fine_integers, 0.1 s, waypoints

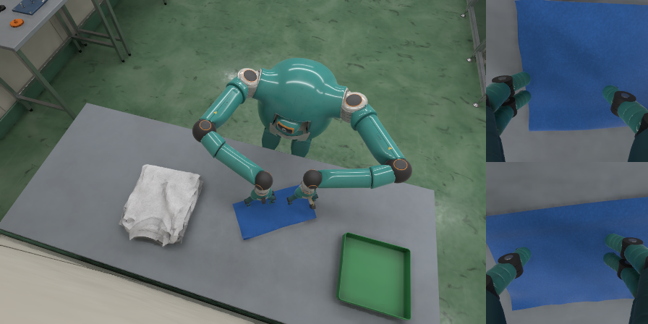R 504 -47 49, 0 0 -100, -50 87 0, 81, tips 0 -49 146, 12 49 147, -12 49 147. L 441 130 45, 0 0 -100, 50 -87 0, 79, tips 0 49 145, 12 -47 147, -12 -49 147. Base. Camera 930 -6 1218, -45 -13 -88, -29 96 1
50400,-4651,4871,-8147,30316,-60,8100,0,-4916,14578,1152,4885,14695,-1151,4904,14693,44086,13011,4490,30299,8130,-23,7922,0,4854,14545,1152,-4706,14652,-1151,-4850,14690,0,0,0

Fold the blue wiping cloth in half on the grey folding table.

49192,-3361,5366,-8096,30364,139,6879,0,-4256,14578,1151,4094,14697,-1152,4114,14694,44754,14049,5021,30415,8198,-76,6849,0,4249,14545,1152,-4183,14652,-1152,-4068,14690,-63,7,0
